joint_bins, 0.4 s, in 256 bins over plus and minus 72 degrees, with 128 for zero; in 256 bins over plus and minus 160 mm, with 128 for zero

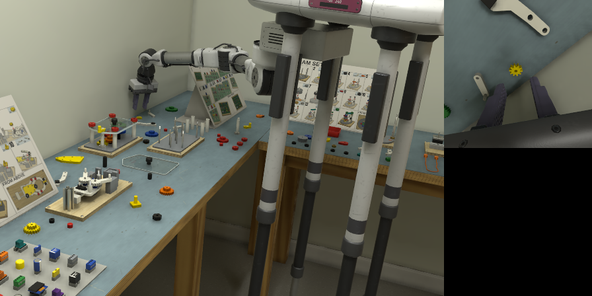R joints 41 89 -100 56 -94 68 -145, 943 -175 58, 25 -9 -96, 31 95 0, 36. Torso joints 677. Base. Camera -516 1405 661, 51 -79 -34, -82 -57 9

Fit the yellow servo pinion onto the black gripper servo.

128 126 127 127 127 126 127 83 128 128 128 128
